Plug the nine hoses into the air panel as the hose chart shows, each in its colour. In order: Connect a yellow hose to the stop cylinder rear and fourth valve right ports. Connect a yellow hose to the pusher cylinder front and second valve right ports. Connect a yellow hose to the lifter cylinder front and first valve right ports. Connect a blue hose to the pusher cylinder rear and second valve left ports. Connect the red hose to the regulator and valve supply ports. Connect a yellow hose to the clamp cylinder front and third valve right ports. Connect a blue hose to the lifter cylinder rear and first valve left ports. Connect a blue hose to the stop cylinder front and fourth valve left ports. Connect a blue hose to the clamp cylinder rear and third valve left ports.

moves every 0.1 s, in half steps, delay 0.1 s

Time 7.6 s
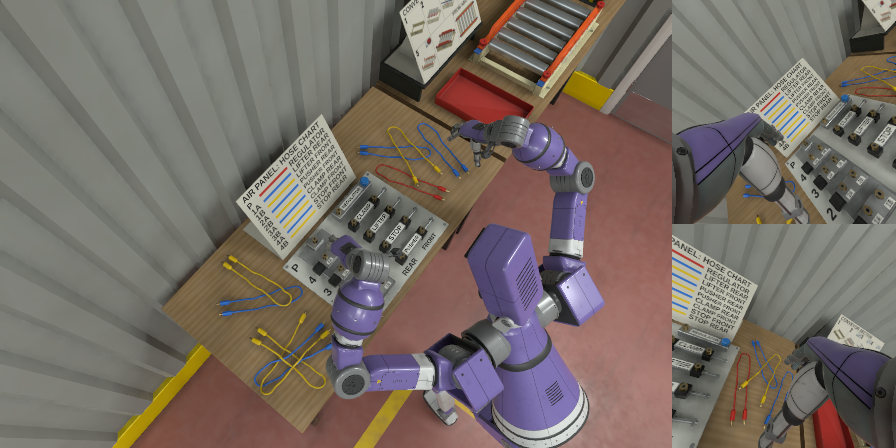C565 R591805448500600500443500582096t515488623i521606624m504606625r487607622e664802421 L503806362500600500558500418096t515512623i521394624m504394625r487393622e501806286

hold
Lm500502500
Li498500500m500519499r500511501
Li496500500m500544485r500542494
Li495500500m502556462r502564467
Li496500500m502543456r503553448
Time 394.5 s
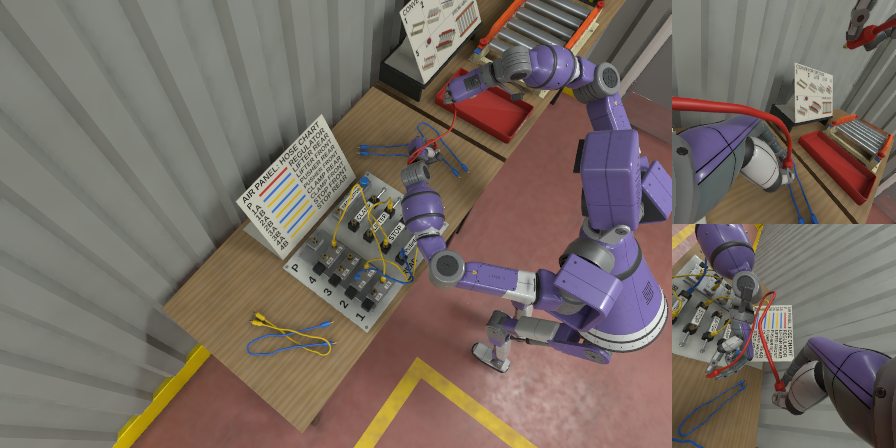C565 R580782477483589542407499463002t517536624i515560625m506545563r490544555e677766476 L574827466569562538548501412002t515465624i516441625m507455563r490457556e568806353

R503512490464504487500 L488464470498516504500
R504516491464504487500 L486464471496518503500
R506514492464506487500 L487464471498518504500
R504514491464504487500 L490464471498516504500
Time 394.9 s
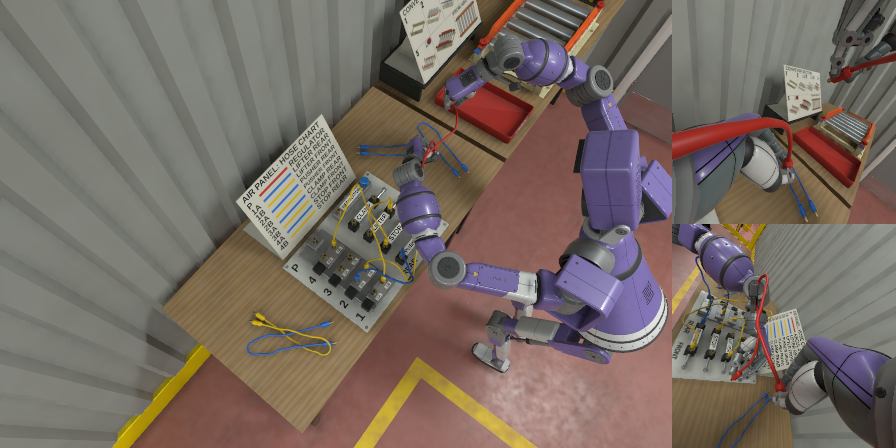C565 R581785474493598516406499466002t517536624i515560625m506545563r490544555e673768475 L571820459571564529538500407002t515465624i516441625m507455563r490457556e567803352

R503516490464504487500 L488466470498516504500
R504516491464504487500 L486464469498516504500
R504516491463504489500 L488464470498516504500
R504516491463504489500 L490464471498518504500
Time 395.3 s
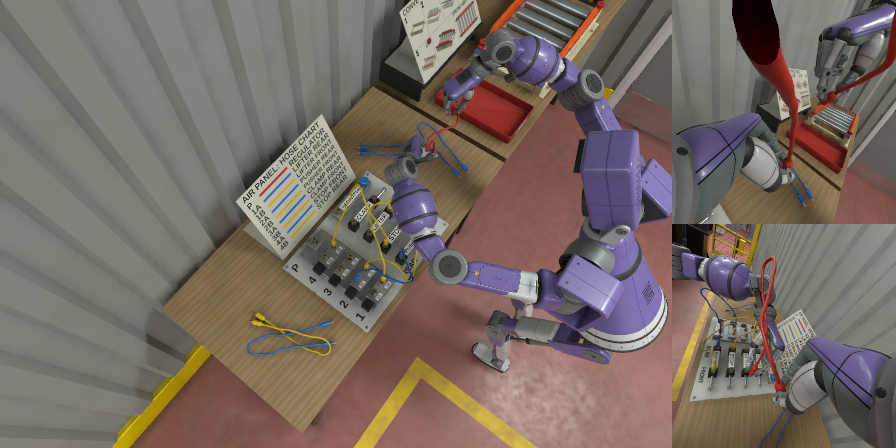C565 R583788471503599490405500469002t517535624i515560625m506545563r490544555e669772475 L569812452572566520527501404002t515465624i516441625m507455563r490457556e568800352

R504518491463504489500 L490464471500518504500
R504520491463504489500t500515495i503484494 L488464470500516504500
R504518491463504489500 L488466470497516505500
R504518491463504489500e496522503 L490464471497516505500
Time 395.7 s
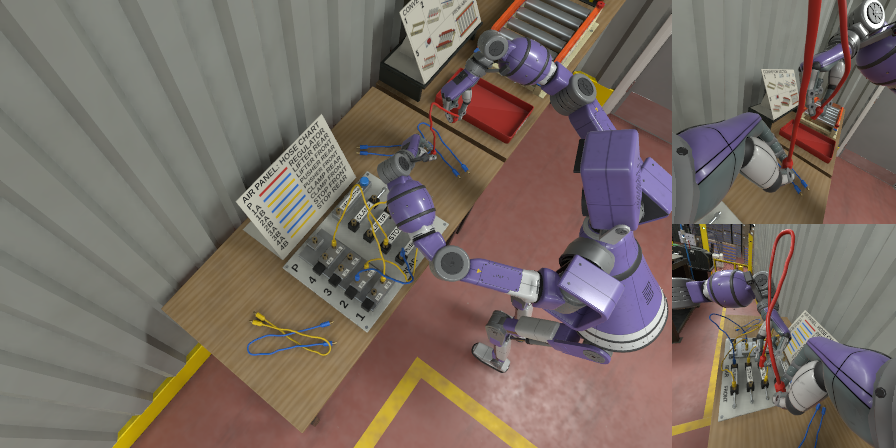C565 R584791468510593464404499472002t517535624i516560625m506545563r490544555e666777475 L566805445572569511515501401002t515465624i516441625m507455563r490457556e568796354

R506516492465504489500 L491468473498516504500
R505514494470504492500 L490472475501514503500
R504514493475504492500 L492476480501512503500
R503510495482502496500 L495484487499508502500
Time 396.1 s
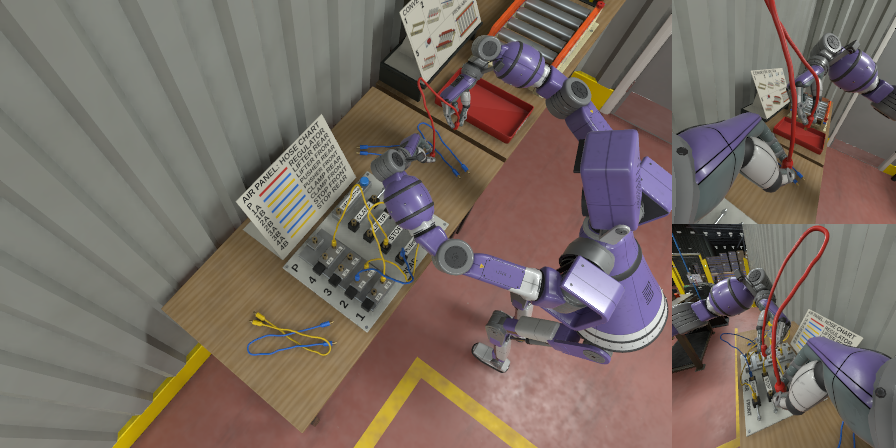C565 R585794465515580442403500475002t516535624i516560625m506545563r490544555e665782476 L564798439571571503504501400002t516465624i516441625m507455563r490457556e569791357

R502506496488502496500 L498490490499506502500
R501502498494500499500 L498494495
hold
R500500500500500500500
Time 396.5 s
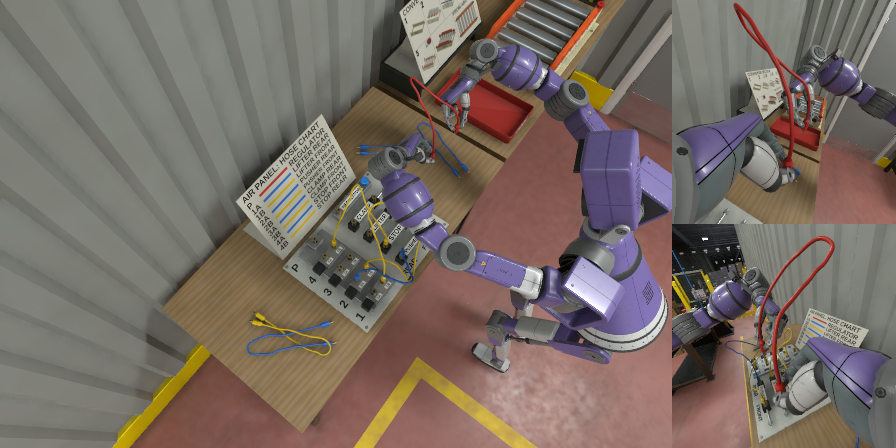C565 R585796464516574434403500476002t516535624i516560625m506545563r490544555e665785477 L563796437570572500499501400002t516465624i516441625m507455563r490457556e570789359

hold
R500500500
hold
hold
B504504504
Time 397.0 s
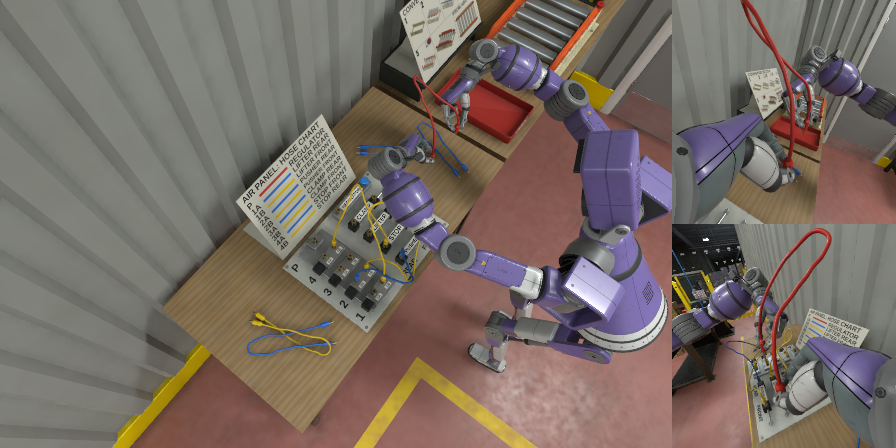C565 R585796464516574434403500476002t516535624i516560625m506545563r490544555e665785477 L563796437570572500499500400002t516465624i516441625m507455563r490457556e570789359

B512510511
B522517520
B531524527
B538529533
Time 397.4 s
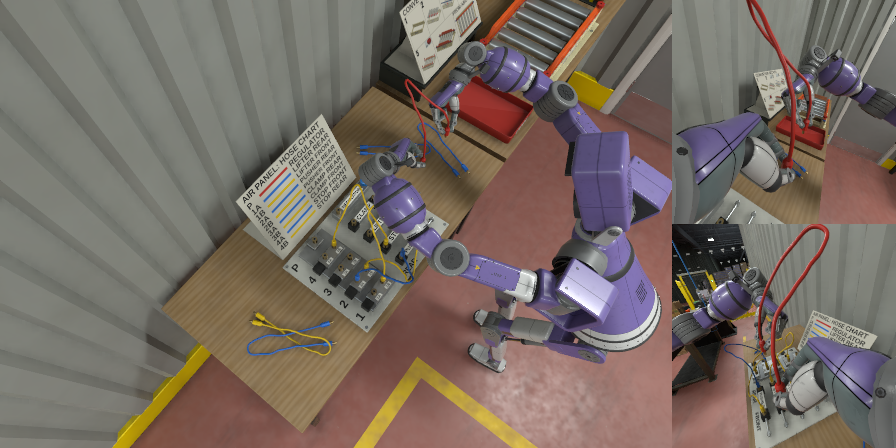C565 R574795460518574435404500473002t516535624i516560625m506545563r490544555e656785477 L553795432569572503504500400002t516465624i516441625m507455563r490457556e565789355

B542533537
B544536540
B544536541
B543535540
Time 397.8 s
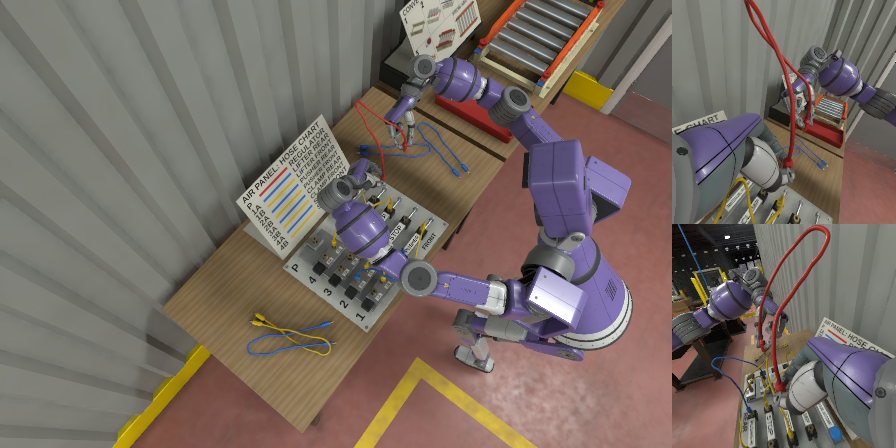C565 R541796446526574437408500462002t516535624i516560625m506545563r490544555e622785472 L523796416569572510515500401002t516465624i516441625m507455563r490457556e544789342

B538531535
B533527530
B525520523
B517513516
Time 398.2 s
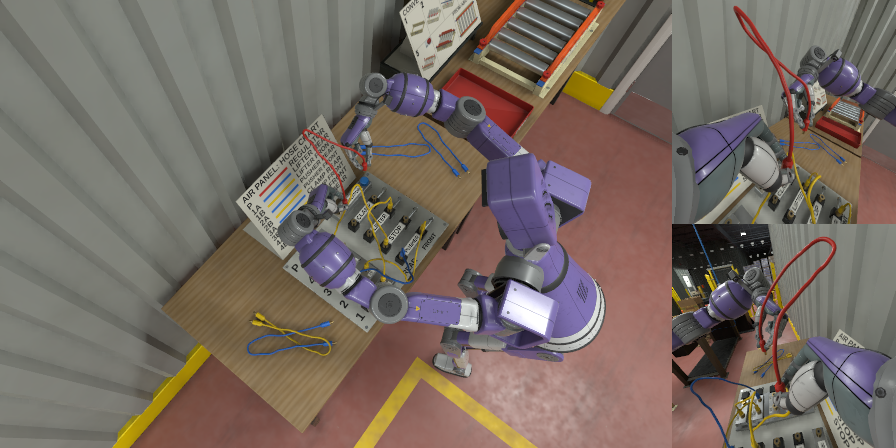C565 R512796430532574440412500453002t516535624i516560625m506545563r490544555e589785464 L497796398568571517524501403002t516465624i516441625m507455563r490457556e526789326

B508506507
hold
hold
hold
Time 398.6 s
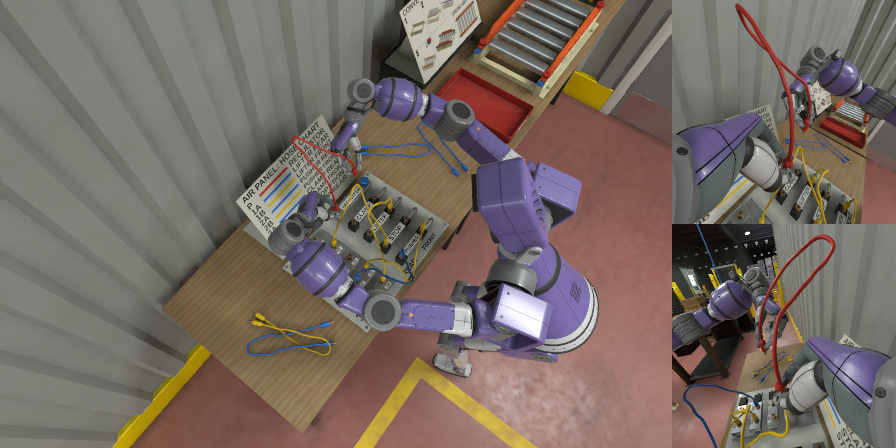C565 R508796427533574441413500451002t516535624i516560625m506545563r490544555e581785461 L494796395567572519526501403002t516465624i516441625m507455563r490457556e521789321

hold
hold
hold
hold
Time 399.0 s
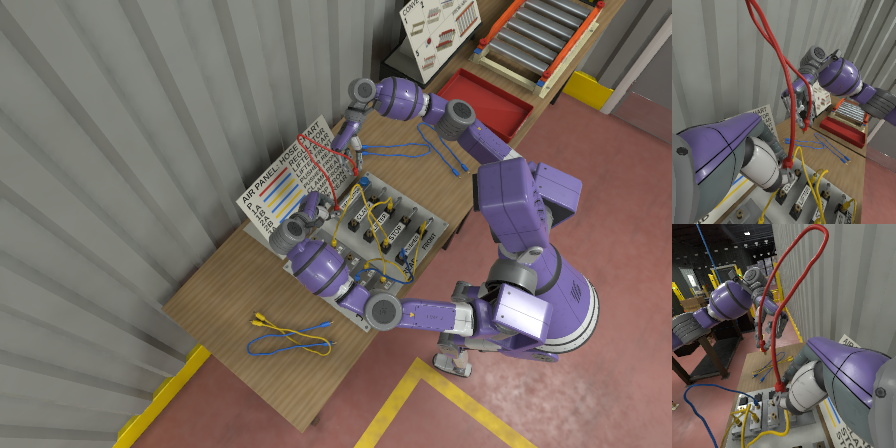C565 R508796427533574441413500451002t516535624i516560625m506545563r490544555e581785461 L494796395567572519526500403002t516465624i516441625m507455563r490457556e521789322

hold
hold
hold
hold
R499510502500504500500 L496510503500498500500
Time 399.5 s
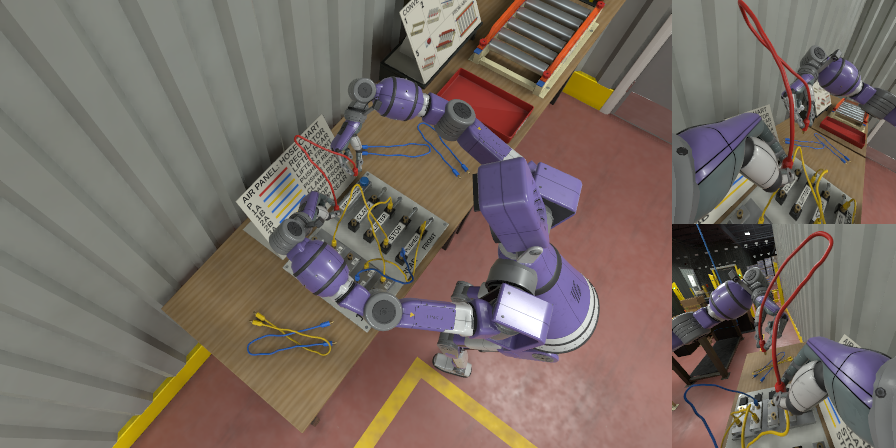C565 R508796427533574441413500451002t516535624i516560625m506545563r490544555e581785461 L494796395567572519526500403002t516465624i516441625m507455563r490457556e521789322

R496524504500510500500 L491524505500494500500
R491544509499518502500 L483544507500488500500
R488558510499526502500 L478560509500482500500
R485572513499532502500t500517494i502482493 L471574513500478500500
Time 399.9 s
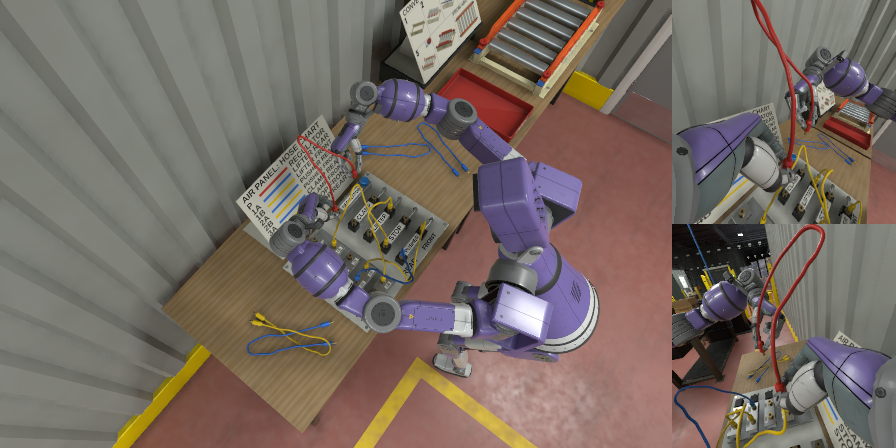C565 R507800428529574439410500457002t516535624i516560625m506545563r490544555e584788465 L492800396566572521530500405002t516465624i516441625m507455563r490457556e521791320

R485578513501536503500t501520492i503479491e547534541 L469578514502478501500
R484584514500536504500t501517494i503482493e547532536 L469584514502476501500
R485584513500536504500t502520493i504479492 L469584514502476501500
R485582513499536502500t502523491i504476490 L469582514500476500500e503534486
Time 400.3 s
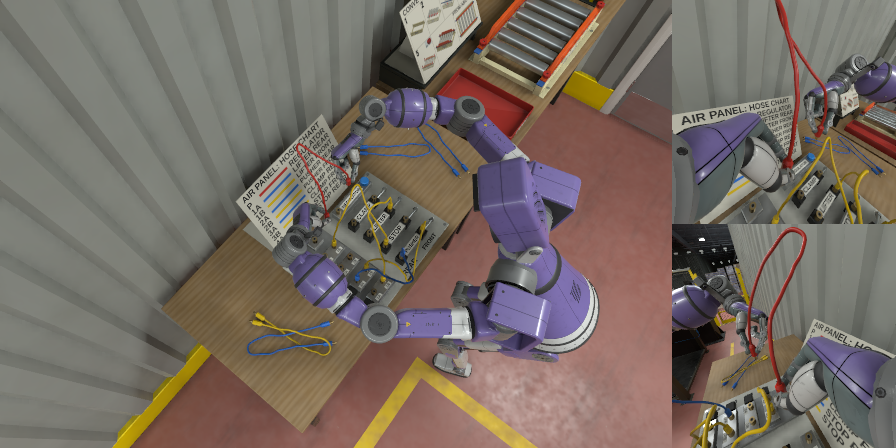C565 R503817430511574434402498481002t515536624i515560625m506545563r490544555e593796473 L485817399562572532545501411002t516465624i516441625m507455563r490457556e520801315

R485582513499538502500t503526489i505473488 L469582514500476500500
R485580513501538503500t502523491i502476489 L471582514502478501500
R486582511500536504500t505519493i499480491m500500499 L471584514502478501500
R487576509500530504500t508522491i501477489e513508506 L473578514500480500500
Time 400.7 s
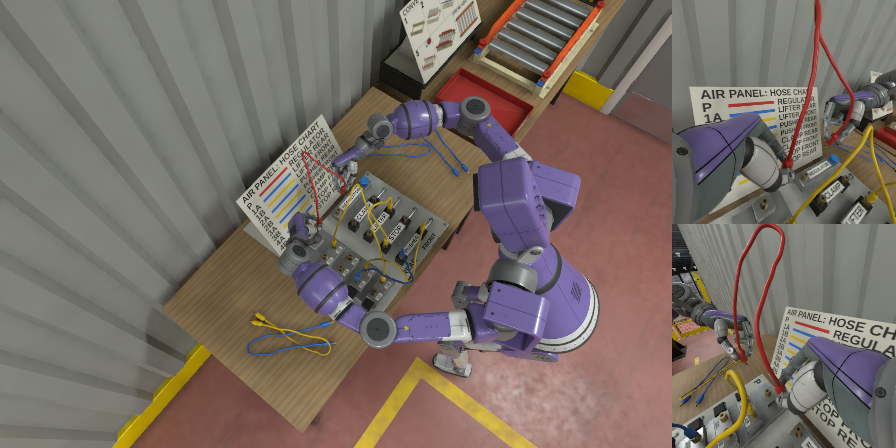C565 R499834433492574433400497508000t511537623i519559625m506545563r490544555e600801477 L479834403556571542559501420002t516465624i516441625m507455563r490457556e521809314

R489574508499524502500t509526489i502474487e502504501 L479574510499482502500
R493566505500516500500t509529487i502471485 L488568507499488502500
R496562503500510500500t509522491i500477490 L492560503
R497556501t509515495i501486495 L496556503500498500500
